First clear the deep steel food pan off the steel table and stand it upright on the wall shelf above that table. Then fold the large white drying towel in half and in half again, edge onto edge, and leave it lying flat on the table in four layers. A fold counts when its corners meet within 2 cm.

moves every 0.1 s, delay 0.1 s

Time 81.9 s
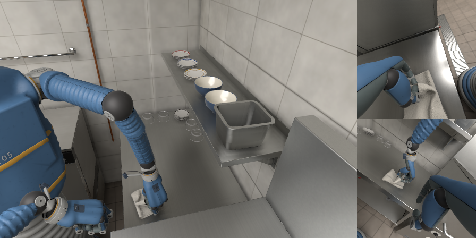C535 R409739380500600500595500532013t529548676i531603679m511570619r481565607e337646270 L459785439476592531444461573000t529432675i533408677m511428601r482431590e443607421

L500497494
L500497494498500498500
L500497494
L500498496499500499500
hold
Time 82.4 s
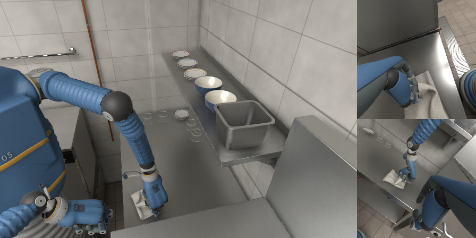C535 R409739380500600500595500532013t529548676i531603679m511570619r481565607e337646270 L460784437478593529443464574000t529432675i533408677m511428601r482431590e442607420

hold
hold
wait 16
Lt502494496i501507497m500501504r500501504
Lt501509500i500497500m500503511r500502508
Lt501520502i499490501m500501511r500503515
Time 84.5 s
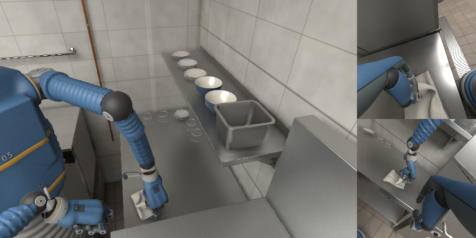C535 R409739380500600500595500532013t529548676i531603679m511570619r481565607e337646270 L460784436478593529443464574000t529433675i533408677m511429603r482432592e442607420

Lt500520502i498489502m500500508r500503513
Lm500500504
Lt500504500m500500507
Lm500501505
Lm500500504
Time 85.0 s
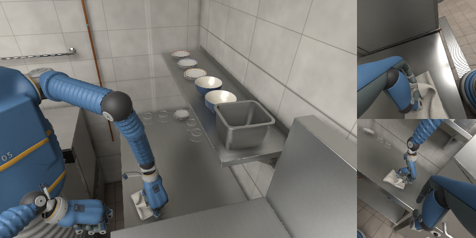C535 R409739380500600500595500532013t529548676i531603679m511570619r481565607e337646270 L460784436478593529443464574014t529453676i531397678m511430617r482436607e442607420

hold
hold
Li500501500
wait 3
L498499499498500498500
L498500498496500497500
L497501497495500496500
L498502495493500495500
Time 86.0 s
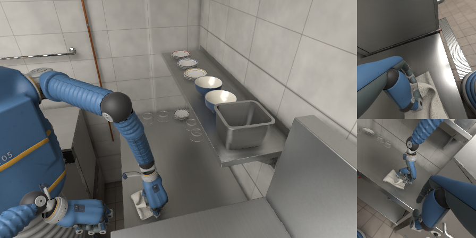C535 R409739380500600500595500532013t529548676i531603679m511570619r481565607e337646270 L460785436480595526442468575013t530453676i531397678m511430619r482436607e442609420

L498503490491501494500
L498503486490503493500
L496503480491505493500
L494502474492507494500
L492500470493508496500e494511491
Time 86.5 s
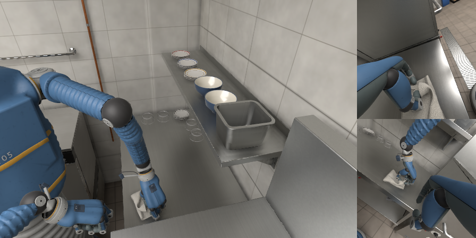C535 R409739380500600500595500532013t529548676i531603679m511570619r481565607e337646270 L461787429491599513443485581013t530453676i531397678m511430619r482436607e441615418

L492498469495509497500
L493493470497508498500
L494488472499507499500
L496480482499505500500
L499473494499503500500
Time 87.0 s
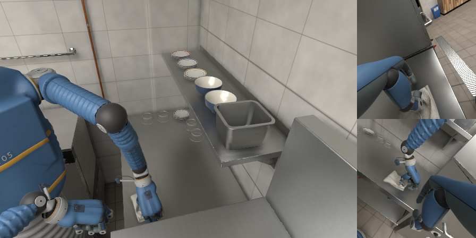C535 R409739380500600500595500532013t529548676i531603679m511570619r481565607e337646270 L459784415497600508454492588013t530453676i531397678m511430619r482436607e437613412

L502469505498501500500
L503469509498500500500
L503471511498500500500
L503472510
L502477509
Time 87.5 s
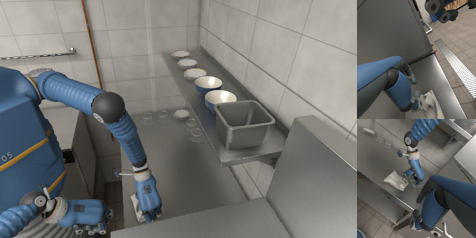C535 R409739380500600500595500532013t529548676i531603679m511570619r481565607e337646270 L460771417498600506455494589013t530453676i531397678m511430619r482436607e438601415

L502482506499500500500e502488505
L500490504e501495502
hold
hold
hold
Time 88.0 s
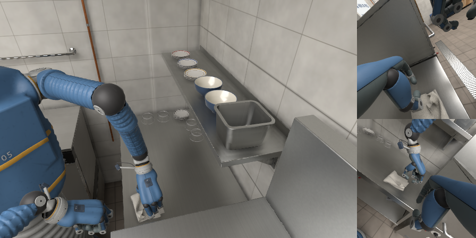C535 R409739380500600500595500532013t529548676i531603679m511570619r481565607e337646270 L461766419498600504455495589013t530453676i531397678m511430619r482436607e438598416

hold
R497498500 L499499500500497500500t500501500i500499500
R496498499 L499500501500493500500
R494499499 L500502502500488499500
R493499498 L500503502500485499500
